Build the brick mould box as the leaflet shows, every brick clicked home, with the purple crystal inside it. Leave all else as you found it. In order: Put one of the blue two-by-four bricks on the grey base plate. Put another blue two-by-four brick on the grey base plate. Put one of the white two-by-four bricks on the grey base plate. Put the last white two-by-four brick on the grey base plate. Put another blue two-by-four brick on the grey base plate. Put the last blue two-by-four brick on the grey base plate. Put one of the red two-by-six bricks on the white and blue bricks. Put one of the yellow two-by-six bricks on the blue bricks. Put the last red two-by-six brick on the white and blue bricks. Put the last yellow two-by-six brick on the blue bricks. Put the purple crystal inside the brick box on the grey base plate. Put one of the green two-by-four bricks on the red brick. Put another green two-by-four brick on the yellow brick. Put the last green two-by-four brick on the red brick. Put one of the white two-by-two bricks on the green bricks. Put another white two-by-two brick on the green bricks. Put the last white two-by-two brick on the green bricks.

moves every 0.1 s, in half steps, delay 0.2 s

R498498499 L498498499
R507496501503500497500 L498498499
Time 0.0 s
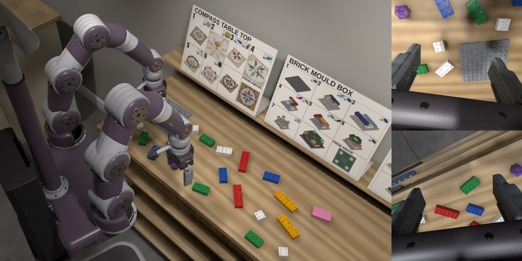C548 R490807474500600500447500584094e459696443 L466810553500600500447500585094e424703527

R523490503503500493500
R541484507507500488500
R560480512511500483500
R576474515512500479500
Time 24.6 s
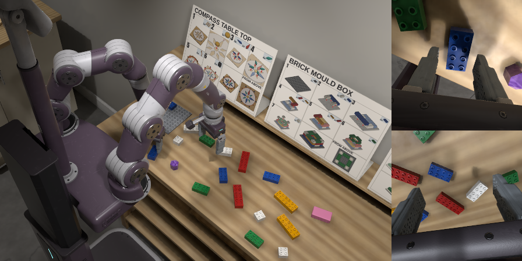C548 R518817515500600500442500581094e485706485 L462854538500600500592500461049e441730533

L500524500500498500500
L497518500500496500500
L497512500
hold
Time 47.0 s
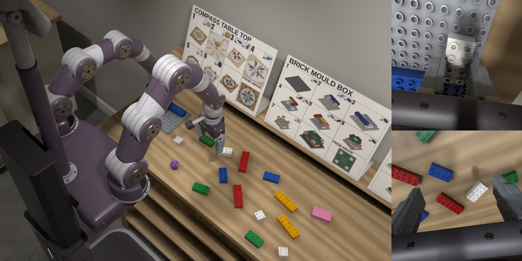C548 R518817515500600500442500581094e485706485 L465860600500600500424500565031e434748570

L496500495
hold
hold
hold
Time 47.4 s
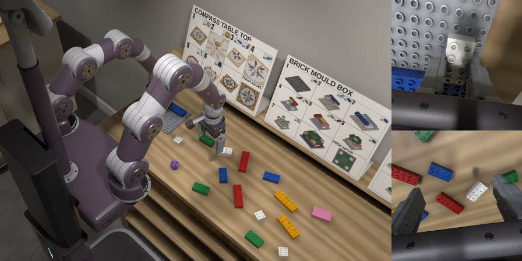C548 R518817515500600500442500581094e485706485 L465860600500600500424500565031e434747570

R502504506500506500460 L499500498500500500518
R507512512500512500460
R512518519500518500466
R518524524500522500500 L500496500
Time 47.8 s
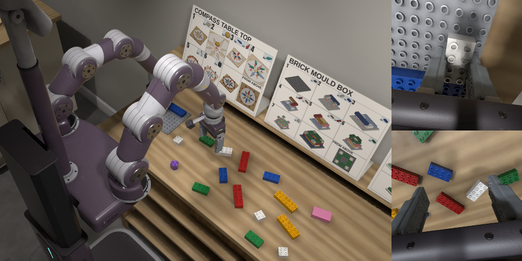C548 R519818516500600500444500583067e486707486 L465860600500600500424500565045e434747570

R522530529500526500500 L499484498
R523534533502530499500 L499466498
R523534533502532499500 L497446500
R524532532502532499500 L492432499
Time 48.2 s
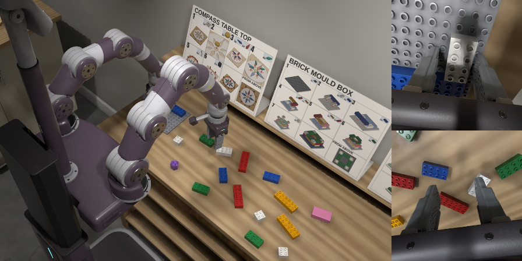C548 R523824522499600500459500591048e490712491 L465858600500600500424500565049e434746570

R525532533502532499500 L468430501498498501500
R525532536502532499500 L444436502498496501500
R524532537502532499500 L424454503498494501500
R522532536502532499500 L411472502500492500500
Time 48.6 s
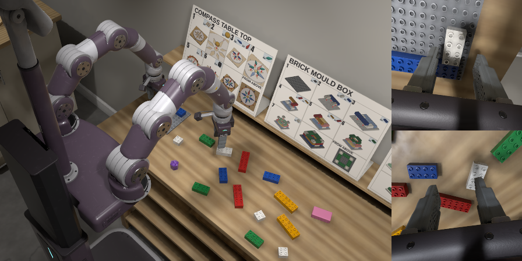C548 R529832530500600500482500598048e495720497 L461844600500600500424500564049e430736568

R521534531500532500500 L405480504500492500500
R519538528502532499500 L403480508498492501500
R517544522502528499500 L402478507500492503500
R512548516502524499500 L404478506500492503500
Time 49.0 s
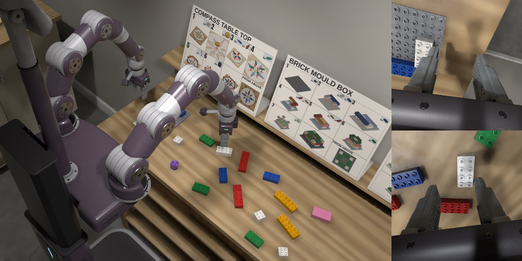C548 R534840538499600500509500600048e500733504 L440838602501600499420501560049e416724567

R506544508502514499500 L415482504500494503500
R502536503 L431484505501494502500
R502526499 L447486503
R499518496 L460490500
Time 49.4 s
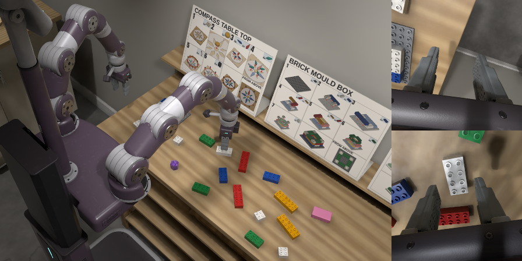C548 R536849541499600500520500598048e502740506 L424834603501600500417501556049e407720567

R499510496 L479496499498498501500
L492498499
hold
hold
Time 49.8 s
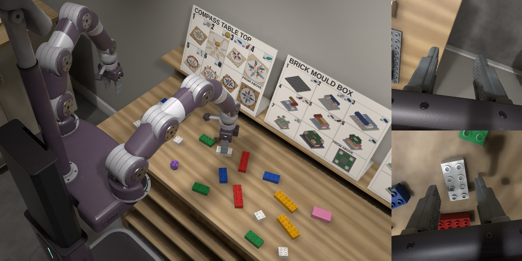C548 R536853540500600500520500598048e503743507 L417833603501600499416501554049e402717567

R499504498
R498512497
R498520497499502498500
R499524498
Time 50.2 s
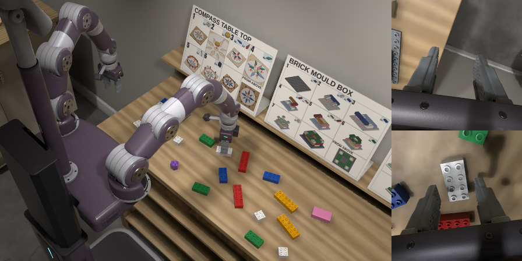C548 R536854540500600500520500598048e503744507 L417833603500600499416501554049e402717567

R499524498
R498522497
R498516497
R499510498
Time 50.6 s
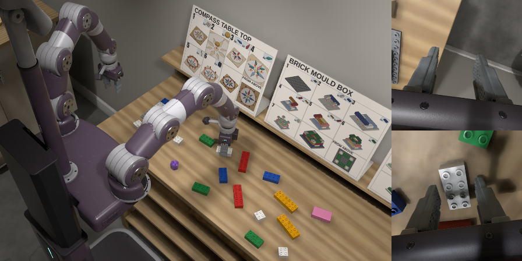C548 R536859540500600500521500598048e504747508 L417833603500600499416501554049e402717567

hold
R499502498
hold
hold
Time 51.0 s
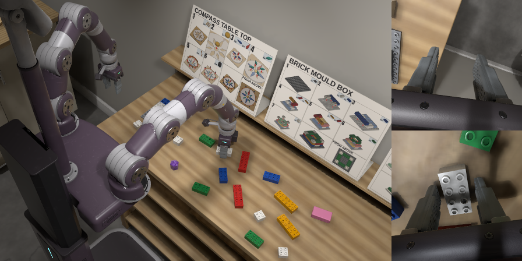C548 R536861540500600500521500598048e504750509 L417833603500600499416501554049e402717567

R500498497500500500460
R500498497500500500460
R499498498500500500469
R499498498
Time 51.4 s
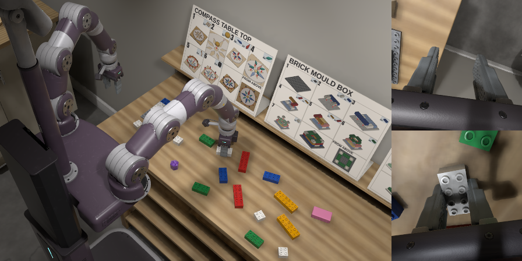C548 R536861540500600500521500598031e505750509 L417833603500600499416501554049e402717567

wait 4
R500498497
hold
hold
hold
R499484498
R497468500500498500500
R494452505500492500500
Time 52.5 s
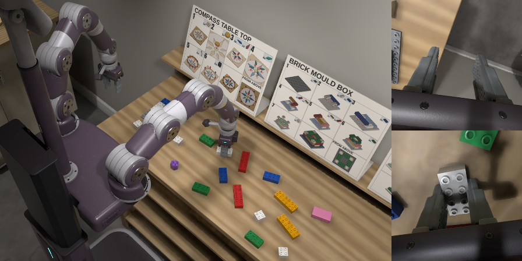C548 R536861540500600500521500598030e505750509 L417833603500600499416501554049e402717567

R487446510500486500500
R468458527500476500500
R450478543498466501500
R439492552498462501500
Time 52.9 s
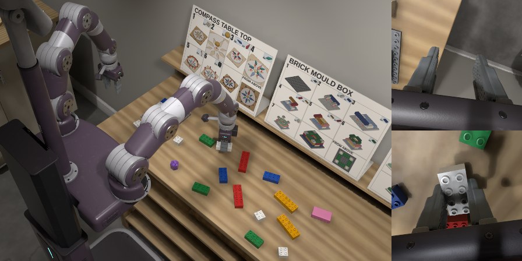C548 R534851542501600500513500599030e501741509 L417833603500600499416500554049e402717567

R434496553501462502500
R435498550501464502500
R436498549501464502500
R438496550501464502500
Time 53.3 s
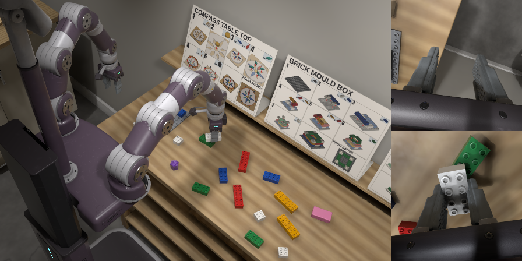C548 R522850552501600499489501599030e494741514 L417833603500600499416500554049e402718567

R436494551501462502500
R435496550501462502500
R438498550503464500500
R439496552503464500500
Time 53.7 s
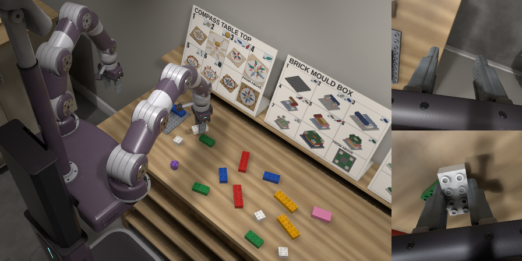C548 R509849563500600499462501593030e486742520 L417833603500600499416500554049e402717567

R440496553501464502500
R441496555500462500500
R443496554501464502500
R448504544501474502500
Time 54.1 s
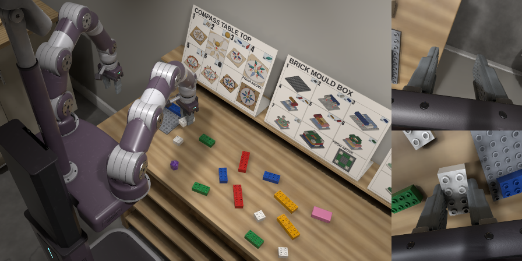C548 R494849576500600500436500577030e475747526 L417833603500600499416500554049e402717567

R457510533503486500500
R475518517
R491520502
R499514496
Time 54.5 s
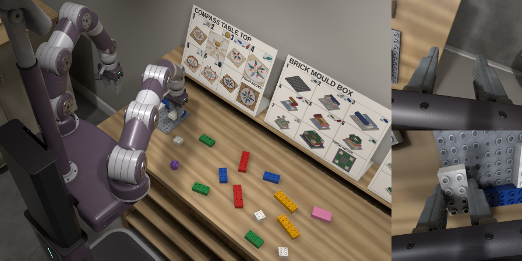C548 R484850584500600500424500565030e470752529 L417833603500600499416501554049e402717567

R500504497500500500500
hold
hold
hold
